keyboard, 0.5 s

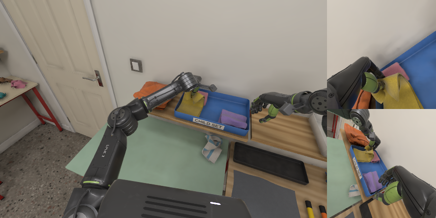R 366 425 439, -5 99 16, -30 -17 94, 27, tips 15 26 124, 21 68 125, 4 68 125, -13 69 122, -28 71 109. L 172 495 691, 12 94 30, -35 33 -88, 3, tips 7 -33 125, 17 -49 125, 3 -52 127, -13 -48 122, -28 -49 109. Base. Camera 923, 0 67 75, 100 0 0

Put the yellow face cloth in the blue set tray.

L> a19 f6 s44 k8 j3 x3 thumb 0 -1 0
